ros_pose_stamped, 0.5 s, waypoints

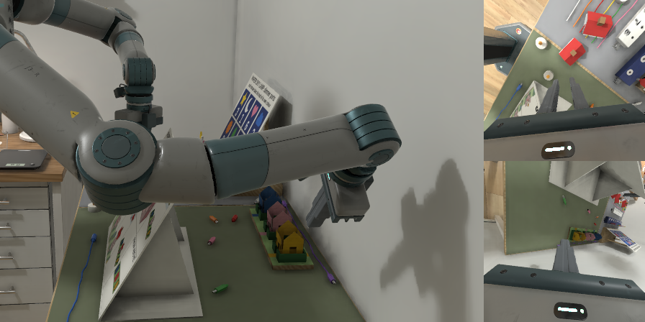R 690 -316 1022, -5 65 -76, -5 76 65, 0. L 387 258 924, 0 0 -100, 70 71 0, 28. Base. Camera 393 -1230 1412, 17 94 -29, 99 -16 5
right_pose: {position: {x: 0.6904, y: -0.3165, z: 1.0215}, orientation: {x: 0.033, y: -0.937, z: -0.348, w: 0.012}}
right_gripper: {position: 0.0000}
left_pose: {position: {x: 0.3874, y: 0.2575, z: 0.9242}, orientation: {x: 0.380, y: 0.925, z: -0.001, w: 0.002}}
left_gripper: {position: 0.0276}
base: {forward: 0.0000, left: 0.0000, turn_left: 0.000}

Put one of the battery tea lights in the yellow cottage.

right_pose: {position: {x: 0.6905, y: -0.3166, z: 1.0214}, orientation: {x: 0.033, y: -0.937, z: -0.349, w: 0.012}}
left_pose: {position: {x: 0.3486, y: 0.2171, z: 0.8721}, orientation: {x: 0.380, y: 0.925, z: -0.001, w: 0.002}}
base: {forward: 0.0000, left: 0.0002, turn_left: 0.000}
